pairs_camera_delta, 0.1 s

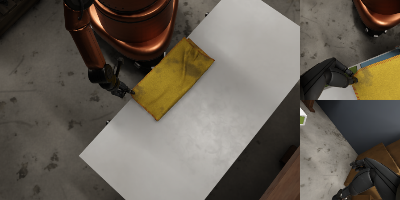R -500 -392 1137, 4 27 96, -66 73 -18, 81, tips 13 -10 103, 18 89 104, 3 90 105, -11 90 102. L -78 -31 1277, 81 34 48, 54 -10 -84, 0, tips 12 -31 105, 14 -42 105, 6 -37 57, -8 -34 52. Camera 1678, -3 -27 -96

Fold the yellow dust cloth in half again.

L: position x=+0 y=+0 z=+0 rotation rx=-0.1 ry=-0.2 rz=-0.1 grip=+1 thumb thumb_x=+3 thumb_y=-26 thumb_z=-11 index index_x=+5 index_y=+22 index_z=-12 middle middle_x=+0 middle_y=+0 middle_z=-2 ring ring_x=+0 ring_y=+0 ring_z=-2
